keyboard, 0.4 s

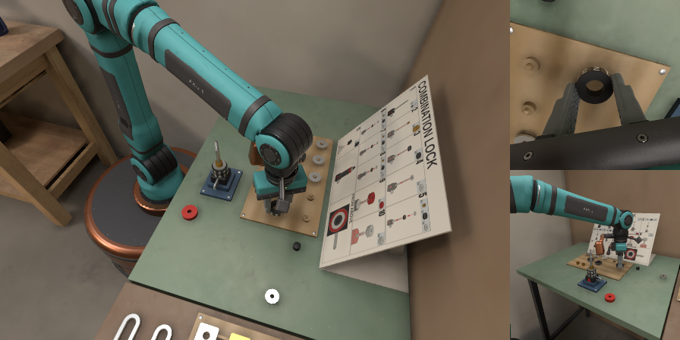R 55 612 386, 0 100 0, -98 0 -21, 37. Camera 655, 0 78 63, 100 0 0

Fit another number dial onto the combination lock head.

> a12 r56 w9 e15 x7
